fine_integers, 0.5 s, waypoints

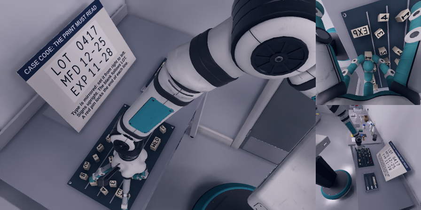R 449 340 49, -1 8 -100, 69 -72 -7, 88, tips 0 -119 127, 112 -36 129, 10 14 148, 13 -17 94, -15 -6 146. Base. Camera 194 454 849, 41 -37 -83, -66 -75 0
44904,33957,4856,-28362,-11413,-280,8834,0,-11859,12690,11175,-3635,12928,1005,1367,14763,1261,-1673,9366,-1543,-558,14630,0,0,0

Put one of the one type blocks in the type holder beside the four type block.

50325,27317,7746,-28408,-11284,-300,7304,0,-11871,12678,11157,-3669,12948,435,902,14449,1258,-1680,9420,-1001,-194,14310,-16,-6,0
